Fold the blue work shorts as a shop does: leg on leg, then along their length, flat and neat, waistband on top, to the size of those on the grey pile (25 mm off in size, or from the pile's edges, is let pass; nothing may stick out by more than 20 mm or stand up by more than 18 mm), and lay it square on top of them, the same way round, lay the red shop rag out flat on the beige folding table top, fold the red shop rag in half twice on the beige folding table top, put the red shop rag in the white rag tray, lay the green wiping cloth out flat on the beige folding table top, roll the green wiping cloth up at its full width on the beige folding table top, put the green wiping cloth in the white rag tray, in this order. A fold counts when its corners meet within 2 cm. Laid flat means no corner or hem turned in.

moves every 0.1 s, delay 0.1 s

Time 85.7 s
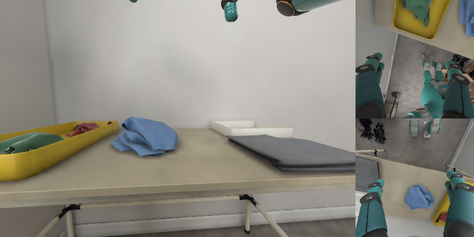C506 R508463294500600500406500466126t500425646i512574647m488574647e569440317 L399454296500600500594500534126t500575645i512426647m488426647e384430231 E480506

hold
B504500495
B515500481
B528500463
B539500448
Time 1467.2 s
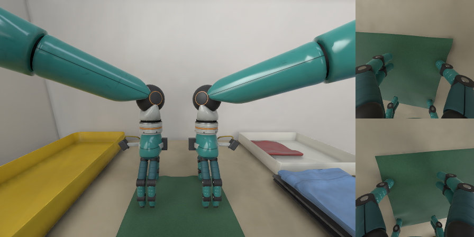C514 R519562318499599483500483401090t500446645i512553647m488553647e574478284 L483562318500599484502516599090t500554645i512447646m488447647e427474287 E500514

hold
Rt500500501
hold
hold
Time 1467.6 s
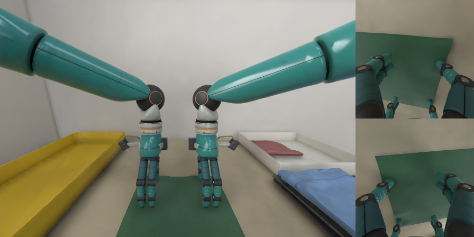C514 R519562318499599483500483401090t500446646i512553647m488553647e574478284 L483562318500599484502516599090t500554645i512447646m488447647e427474287 E500514

Rt500499500
hold
R500502501 L499503502
R500502504500500500500 L499503504t500501500
R500502507 L499504507499500500500
R500501510 L499504510500500500500
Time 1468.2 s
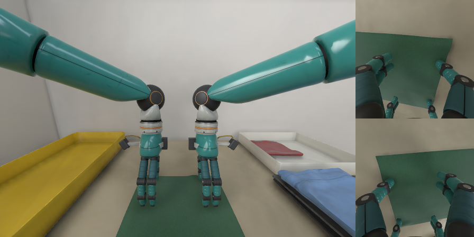C514 R520566324500599484501484401089t500447646i512553647m488553647e575482290 L484566324500599484501516599090t500553645i512447646m488447647e430479291 E500514

R500501511500500500500 L499504511
R500502512t500498499 L499504511
R499502512501500500500 L499504511500500501500
R500502511 L499504511t500503500
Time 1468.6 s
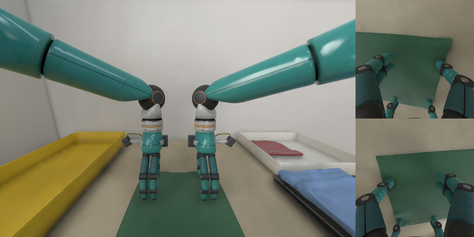C514 R519562323499599484500484401089t500447645i512553647m488553647e571479285 L483562324500599485502515599089t500553645i512447646m488447647e430476287 E500514

R500501511t500498500 L499504512500500500500
R500501511501500500500 L499504512
R500502511 L499503511
R500502512501501500500 L500503511500500500500t500503500
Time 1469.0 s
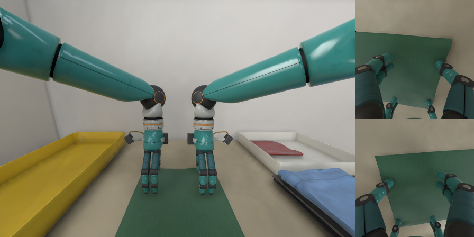C514 R519562328500599486500486401091t500445645i512553647m488553647e568480285 L483562329500599486502514599090t500553645i512447646m488447647e433477287 E500514

R500501512 L500504511
R500501512501500500500 L499503511500500500500
R500502511 L499503510
R500501508 L500503508
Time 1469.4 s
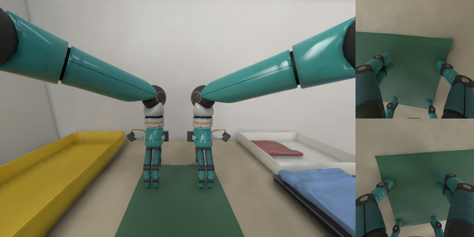C514 R519563333499599488499488401091t500445645i512553647m488553647e564481285 L483562334500599488502512599091t500554645i512447646m488447647e437479287 E500514

R500501505 L500503505
Rt500500501
hold
hold
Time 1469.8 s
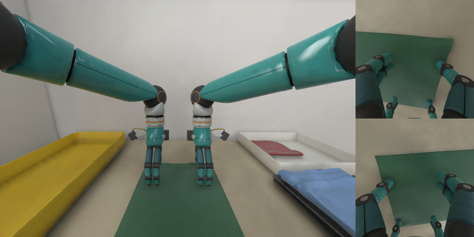C514 R519563335499599488499488401091t500445646i512553647m488553647e562482285 L483562336500599488502512599091t500555645i512447646m488447647e439480287 E500514

hold
hold
Lt500501500
Rt500500499
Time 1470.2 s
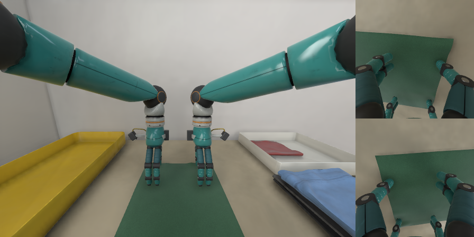C514 R519562335499599488499488401090t500445646i512553647m488553647e562482285 L483562336500599488502512599091t500555645i512447646m488447647e439480287 E500514

hold
L499503499499500500500
Rt500501500
hold
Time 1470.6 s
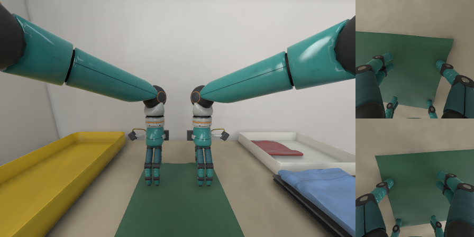C514 R519563335499599488499488401091t500445645i512553647m488553647e562482285 L483563336500599488502512599091t500555645i512447646m488447647e439480287 E500514

hold
L500503500t500500501
hold
hold
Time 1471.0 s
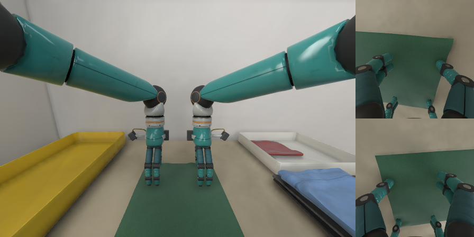C514 R519563335499599488499488401090t500446645i512553647m488553647e562482285 L483562336500599489502511599090t500554646i512447646m488447647e439480287 E500514

R500501501500500500500
L499503500
R500501503 L499504502
R500501505500500500500 L500504504499500500500t500501500
R500501507 L499504506
R500501509501500500500 L499504507499500500500
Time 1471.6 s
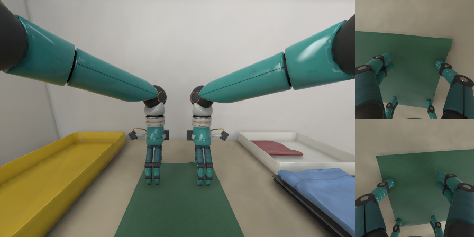C514 R520567341500599488500488401089t500447645i512553647m488553647e562486291 L484567342500599489501511599089t500553646i512447646m488447647e442485292 E500514

R500501510 L499504508500500501500
R500501510501500500500t500499500 L499504508t500503499
R500501510 L500504508
R499502510501500500500 L500504509499500500500
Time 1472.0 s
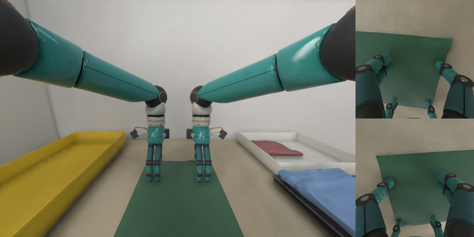C514 R519563340499599490500490401089t500447645i512553647m488553647e557483285 L483563341500600491502509600089t500553646i512447646m488447647e444482287 E500514

R499502509t500499500 L500503508500500500500
R500502509501500500500 L499503508500500500500t500502500
R500502509t500498500 L499503509500500500500
R500502508501500500500 L499503507
